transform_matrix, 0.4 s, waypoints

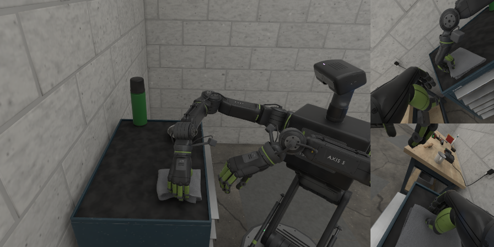R 589 -253 29, -4 5 -100, 80 59 0, 14, tips 16 30 124, 21 58 125, 4 60 125, -12 54 122, -28 57 109. L 537 -105 142, 12 -12 -99, -70 69 -17, 26, tips 15 -26 124, 21 -67 125, 4 -68 126, -13 -68 122, -28 -70 109. Camera 1040 188 673, -61 -62 -49, -72 70 2
right matrix: -0.593 0.804 -0.041 0.589 0.803 0.595 0.047 -0.253 0.063 -0.005 -0.998 0.029; gripper: 0.014; thumb: 0.016 0.030 0.124; index: 0.021 0.058 0.125; middle: 0.004 0.060 0.125; ring: -0.012 0.054 0.122; little: -0.028 0.057 0.109
left matrix: -0.699 -0.704 0.124 0.537 -0.715 0.689 -0.119 -0.105 -0.002 -0.172 -0.985 0.142; gripper: 0.026; thumb: 0.015 -0.026 0.124; index: 0.021 -0.067 0.125; middle: 0.004 -0.068 0.126; ring: -0.013 -0.068 0.122; little: -0.028 -0.070 0.109

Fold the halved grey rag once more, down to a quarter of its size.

right matrix: -0.593 0.804 -0.041 0.587 0.803 0.594 0.048 -0.254 0.063 -0.004 -0.998 0.039; thumb: 0.016 0.031 0.124; index: 0.021 0.059 0.125; middle: 0.004 0.061 0.125; little: -0.028 0.056 0.109
left matrix: -0.699 -0.704 0.125 0.537 -0.715 0.689 -0.119 -0.105 -0.002 -0.172 -0.985 0.142; gripper: 0.027; thumb: 0.015 -0.026 0.125
